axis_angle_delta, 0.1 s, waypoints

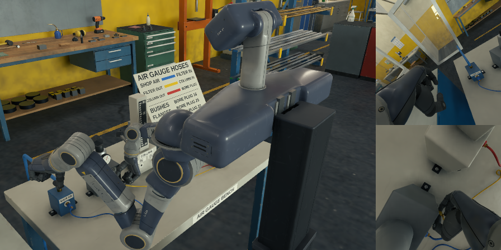R 596 37 38, 9 76 -65, -7 -64 -76, 0, tips 18 36 105, 18 59 107, 6 44 68, -10 40 61, -20 40 54. L 468 360 273, 25 5 -97, -95 -17 -26, 12, tips 17 -28 107, 18 -66 108, 7 -44 74, -10 -40 66, -21 -39 59. Base. Camera -361 689 850, 60 -68 -43, -75 -67 1

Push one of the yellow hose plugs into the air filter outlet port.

right position: 0.1 -0.1 -0.1; rotation: 0.58 0.66 -0.48 0.1; thumb: 0.2 1.5 -0.8; index: 0.4 -1.5 -0.9; middle: 0.0 0.0 -0.2; ring: 0.0 0.0 -0.3; little: 0.0 0.0 -0.1
left position: 0.0 -0.1 0.0; gripper: 1.3; thumb: -0.1 0.0 0.0; index: 0.0 0.0 0.0; middle: 0.0 0.0 0.0; ring: 0.0 0.0 0.0; little: 0.0 0.0 -0.1
base: 0.0 0.0 0.0
